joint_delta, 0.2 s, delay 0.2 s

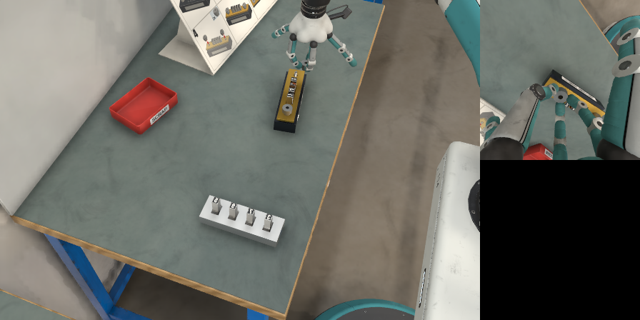R joints 51 64 67 0 49 -130, 480 -513 954, -1 1 -100, 18 98 1, 22, tips 0 -18 150, 113 -36 129, 12 16 149, -12 16 149, -113 -37 129. Torso joints 863. Base. Camera 305 443 1783, 21 -57 -80, -94 -35 0

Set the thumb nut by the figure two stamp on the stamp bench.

R511482536500482650485t500503499i500499500m499499499r501499498l500500500 B500500500
